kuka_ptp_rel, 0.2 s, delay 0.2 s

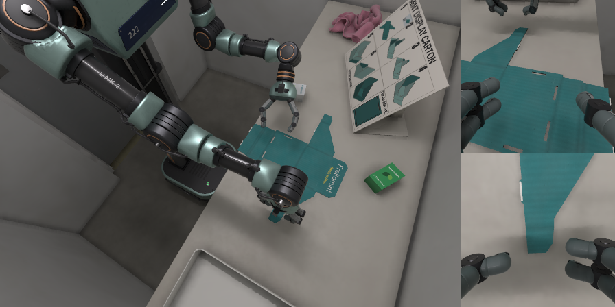R joints 41 -2 48 -1 -90 4, 620 -221 61, -1 0 -100, 100 -4 -1, 48, tips 0 -33 129, 12 32 131, -12 32 131. L joints 5 -3 91 51 -81 6, 499 31 109, 22 -80 -56, -98 -19 -11, 76, tips 0 47 146, 12 -46 147, -12 -46 147. Torso joints 851. Base. Camera 633 -402 796, -29 35 -89, 87 48 -10

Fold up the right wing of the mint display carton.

R: PTP_REL {A1 1.71, A2 0.06, A3 -6.55, A4 0.05, A5 4.84, A6 0.06}
R: GRIP(48.3)
L: GRIP(76.5)
